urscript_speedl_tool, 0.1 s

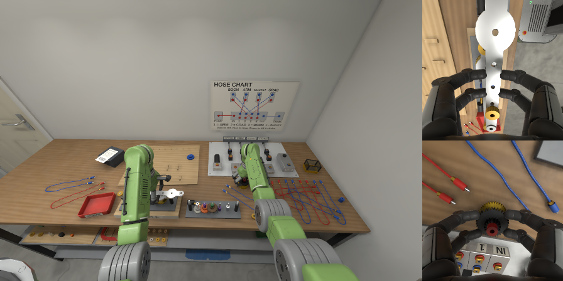R 193 750 521, 0 100 -1, -97 0 -24, 38, tips 18 -28 131, 18 27 130, -18 26 130, -18 -27 131. L -256 629 372, 0 100 0, -2 0 -100, 18, tips 19 18 129, 18 -16 130, -18 -16 130, -18 17 130. Base. Camera 777, 0 63 77, 100 0 0

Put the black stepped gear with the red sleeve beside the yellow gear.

speedl(in_tool([-0.002, -0.001, 0.023, 0.00, 0.00, 0.00]), a=5) # right
rq_move(207) # right
set_thumb([0.000, 0.000, 0.000]) # right
set_index([0.000, 0.000, 0.000]) # right
set_middle([0.000, 0.000, 0.000]) # right
set_ring([0.000, 0.000, 0.000]) # right
speedl(in_tool([0.000, 0.000, 0.000, 0.00, 0.00, 0.00]), a=5) # left
rq_move(249) # left
set_thumb([0.000, 0.000, 0.000]) # left
set_index([0.000, 0.000, 0.000]) # left
set_middle([0.000, 0.000, 0.000]) # left
set_ring([0.000, 0.000, 0.000]) # left
set_base([0.000, 0.000, 0.00])
